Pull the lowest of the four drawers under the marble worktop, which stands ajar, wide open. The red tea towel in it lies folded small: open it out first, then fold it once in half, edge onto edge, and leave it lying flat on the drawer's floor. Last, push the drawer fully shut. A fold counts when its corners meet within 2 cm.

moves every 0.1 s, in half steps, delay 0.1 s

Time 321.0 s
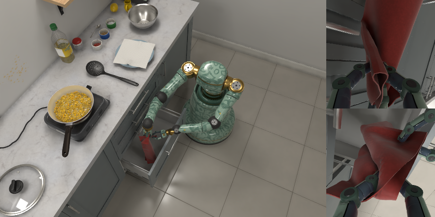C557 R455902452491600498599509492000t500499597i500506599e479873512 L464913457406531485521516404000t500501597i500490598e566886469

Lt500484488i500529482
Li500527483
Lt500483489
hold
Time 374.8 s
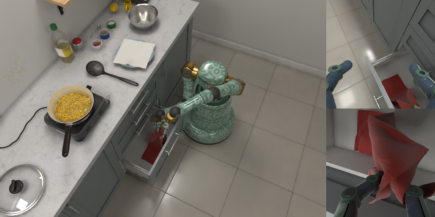C557 R471942484487596474523528593000t500500596i500507599e527918529 L475852433439569461446500584059t500535596i500465597e557821480

hold
hold
hold
hold
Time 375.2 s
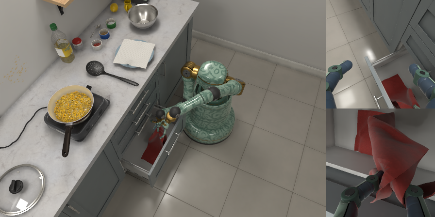C557 R471942484487596474523528593000t500500596i500507599e527918529 L475852433439569461446500584059t500535596i500465597e557821480

hold
hold
L497520510501500498500
L490544515502502496500
L483564520502502496500e484540487
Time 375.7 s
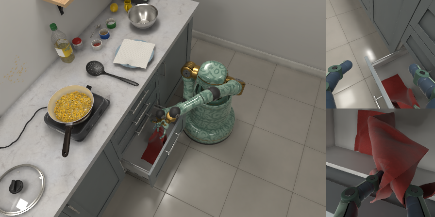C557 R471942484487596474523528593000t500500596i500507599e527918529 L474855434440570462446500584059t500535596i500465597e556823480

L480574525502502496500e483548484
L477580526502504496500e478556491
L477582526502504496500e480564491
L477580526502504496500e476570494
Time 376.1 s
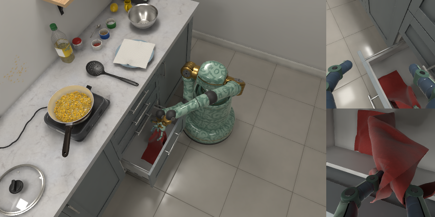C557 R471942484487596474523528593000t500500596i500507599e527918529 L469872439441572464449500586059t500535596i500465597e552833478

L480574525502502496500e475574500
L484558521501502498500e480564503
L493538512e487546502
L499518506500500500500
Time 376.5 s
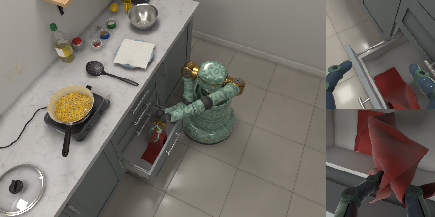C557 R471942484487596474523529593000t500500596i500507599e527917530 L464887443442574466450500587059t500535596i500465597e548845478

L503504504
hold
hold
hold
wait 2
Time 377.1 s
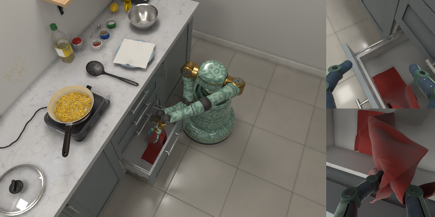C557 R471942484487596474523528593000t500500596i500507599e527917530 L463888443442574466450500587059t500535596i500465597e548846479

L504496505
hold
hold
hold
R497490492497500501500 L507490499
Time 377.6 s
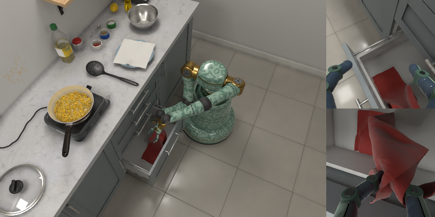C557 R471942484487596474523528593000t500500596i500507599e527917530 L463888444442574466450500587059t500535596i500465597e548846479

R492480480496502503500 L511482497
R484468467495506502500 L514470494
R476458456493510501500 L517458489499498502500e517484482
R468448445490512502500 L520446483498498504500e524482476
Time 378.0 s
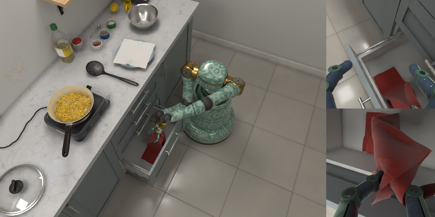C557 R468936477485594471527532591000t500500596i500507599e523915524 L465882442442574466449500586059t500535596i500465597e550842476

R464442436487512502500 L522440480498498504500
R460442434486512501500 L524434481498496504500
R459446436486512501500 L525434479498496504500
R457448436486512501500 L525434479498498504500
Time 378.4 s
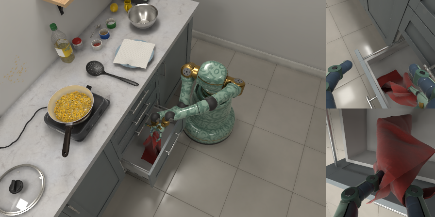C557 R459924462481591463534541584000t500500596i500507599e515906513 L470869437441572463447500585059t500535596i500465597e555835473

R454450437484512501500 L524438481498498504500
R453454439484512501500 L522446484498498504500
R453458443486510501500 L518454487498498504500
R455460449487508502500 L514466491
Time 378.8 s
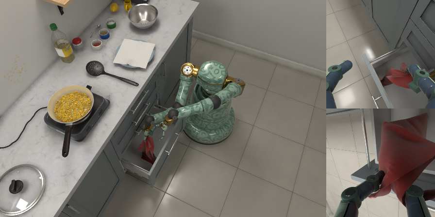C557 R448915448478586455541550576000t500500596i500507599e506895505 L474857433440570462446500584059t500535596i500465597e559830472

R458466455489508503500 L509476496
R465472463490506502500 L508488497
R475478471492504503500
R481482476493502501500
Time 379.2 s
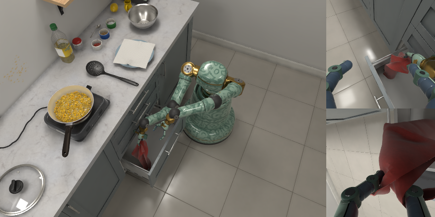C557 R440909439474583450544556570000t500500596i500507599e498884502 L474854432440570461446500584059t500535596i500465597e560829472

R482482479495502502500
R484484483495502502500
R490486485
R494490490
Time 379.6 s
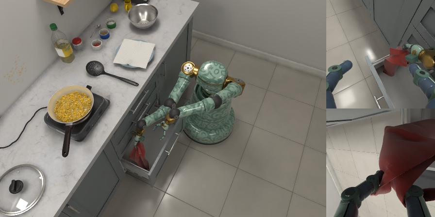C557 R436906435473581448544559568000t500500596i500507599e493877501 L474854432440570461446500584059t500535596i500465597e560829472

R497492494
hold
hold
hold
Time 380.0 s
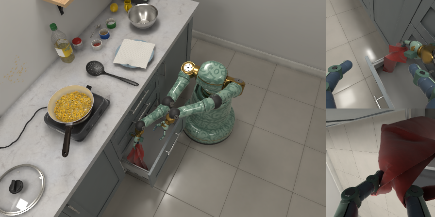C557 R435906433473581448544559568000t500500596i500507599e491873501 L474854432440570461446500584059t500535596i500465597e560829472

hold
hold
R503496504
hold
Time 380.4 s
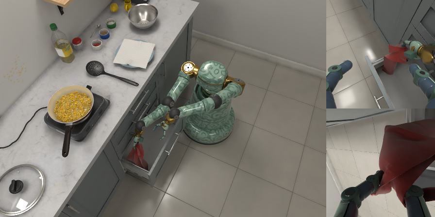C557 R435906433473581448544559568000t500500596i500507599e491873501 L474854432440570461446500584059t500535596i500465597e560829472

R504496505
hold
hold
hold
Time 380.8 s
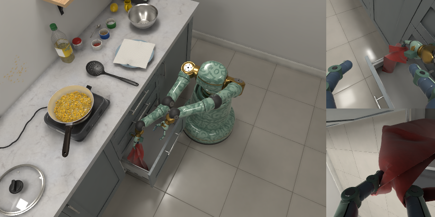C557 R435906433473581448544559568000t500500596i500507599e491873501 L474854432440570461446500584059t500535596i500465597e560829472

hold
hold
hold
hold
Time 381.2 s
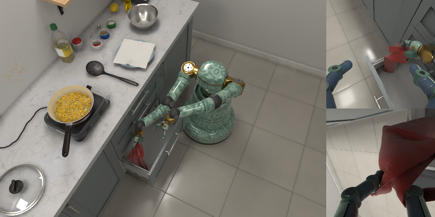C557 R435906433473581448544559568000t500500596i500507599e491873501 L474854432440570461446500584059t500535596i500465597e560829472

hold
hold
hold
hold
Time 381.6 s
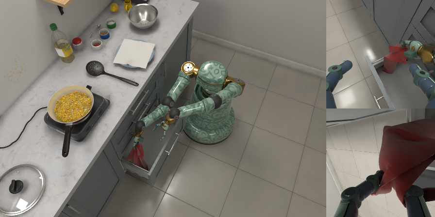C557 R435906433473581448544559568000t500500596i500507599e491873501 L474854432440570461446500584059t500535596i500465597e560829472

hold
hold
hold
hold
hold
